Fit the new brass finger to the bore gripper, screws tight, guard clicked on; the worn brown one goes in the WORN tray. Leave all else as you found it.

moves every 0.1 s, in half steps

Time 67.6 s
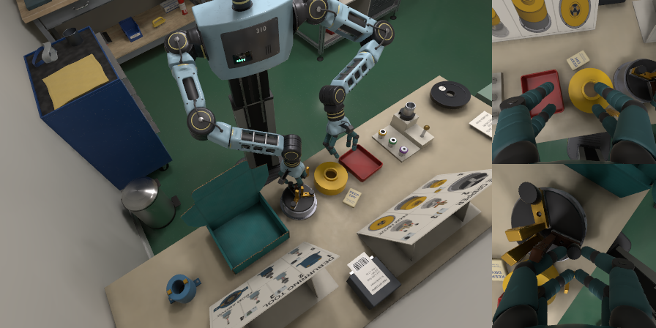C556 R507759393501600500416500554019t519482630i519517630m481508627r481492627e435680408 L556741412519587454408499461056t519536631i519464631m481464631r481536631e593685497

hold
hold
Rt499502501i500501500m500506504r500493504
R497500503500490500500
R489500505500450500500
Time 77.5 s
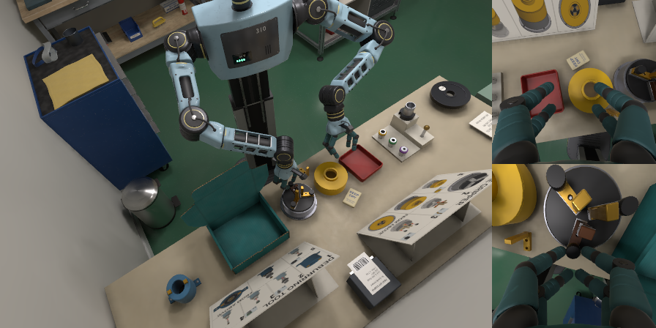C556 R501759393501600500429501430020t519481631i519518630m481509628r481491628e430675405 L555741412519587454408499461056t519536631i519464631m481464631r481536631e593685497

R518500514502650499500
R519500507500650500500t500501500m500503501r500497501
R521500503500648500500
R520498499501640502500
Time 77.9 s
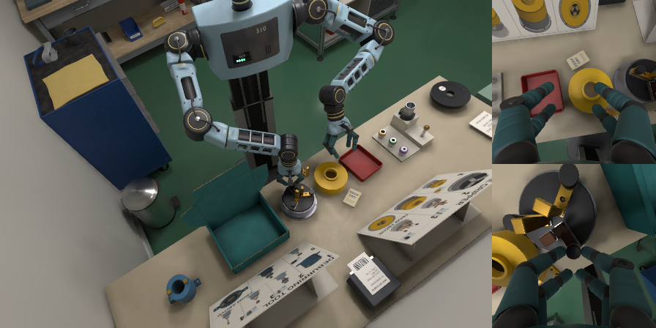C556 R505759394501600500401501512019t519482631i519517630m481511628r481490628e433679406 L555741412519587454408499461056t519536631i519464631m481464631r481536631e593685497

R514498496500600500500
R506498498500552500500r500499500
hold
hold
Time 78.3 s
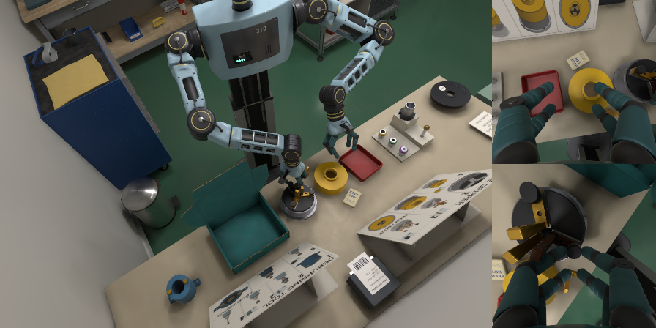C556 R507759394501600500416500554019t519482631i519518631m481512628r481488628e435680408 L556741412519587454408499461056t519536631i519464631m481464631r481536631e593685497

hold
R497500503t500505498i500491497m500496499r500504499
R495500503500490500500t500517493i500475488m500480491r500520491
R489500505500450500500t500518492i500473486m500478489r500522489
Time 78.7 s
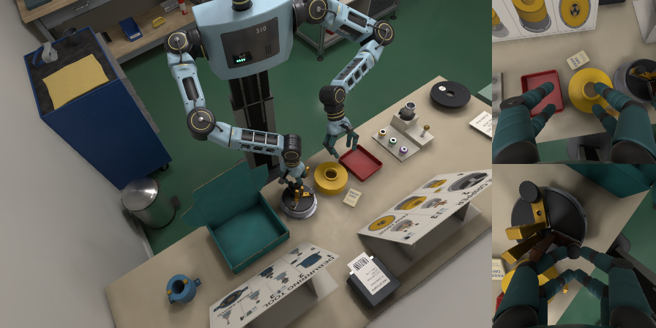C556 R507759394501600500414500551014t519484630i519515630m481505627r481494627e435680408 L556741412519587454408499461056t519536631i519464631m481464631r481536631e593685497

R483498507500402500500t500515493i500477488m500485492r500515492
R476498504499368498500t499517493i500475488m500485492r500516492
R473498501499354498500t499518492i500472486m500482490r500518490
R474498497499352498500t500520491i500469483m500479487r500521487
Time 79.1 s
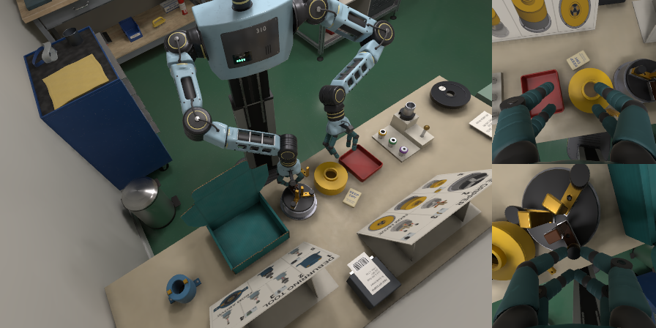C556 R503759394501600500403501477013t518485630i519514630m481505627r481495627e432678406 L555741412519587454408499461056t519536631i519464631m481464631r481536631e593685497

R475498492498350501500t500522490i500468481m500477485r500523485
R478498487498352501500t500523488i500466479m500476483r500524483
R483498484498352501500i500465478m500475483r500525483
R487498481500352500500t500522489i500467480m500477484r500523484
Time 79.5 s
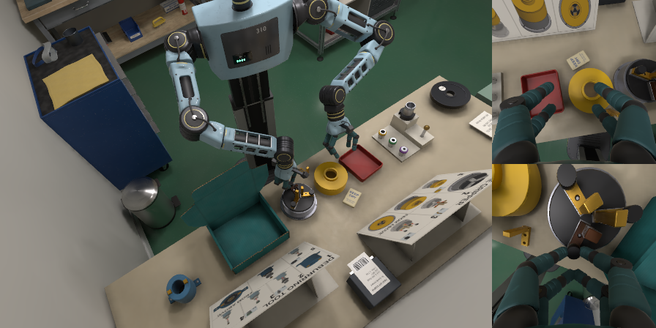C556 R500759392501600500456500410013t519485629i519515630m481505627r481495627e430675404 L556741412519587454408499461056t519536631i519464631m481464631r481536631e593684497

R490498480500358500500t500521490i500468481m500477485r500522485
R494498485500400500500
R496498493499448498500i500469482m500478486r500522486
R496498499499484498500
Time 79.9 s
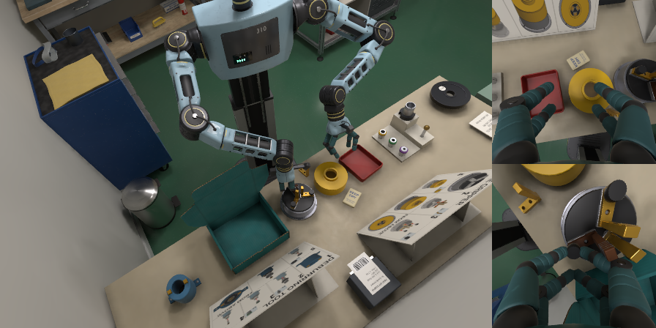C556 R500759389501600501510500401013t519485629i519515630m481505627r481495627e430673404 L556741412519587454408499461056t519536631i519464631m481464631r481536631e593684497

hold
Rt499520491m500479487r500521487
Rt500515494i500476488m500484491r500516491
Rt500505498i500491497m500494497r500506497
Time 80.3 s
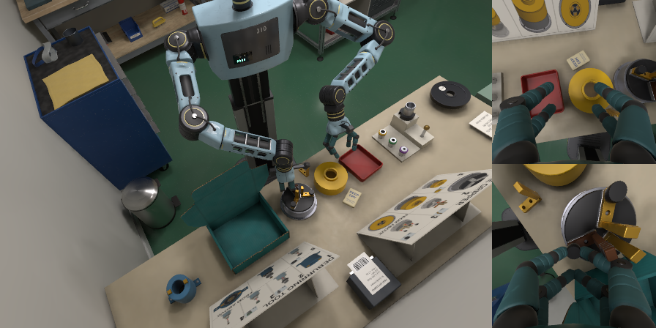C556 R500759389501600500511500401014t519485630i519515630m481505627r481495627e430673404 L556741412519587454408499461056t519536631i519464631m481464631r481536631e593685497

R497498503500510500500t500499500i500501500m500501500r500499500
R497498511500550500500t500498500i500502500m500502500r500498500
R499498519500598500500
R504498522500632500500
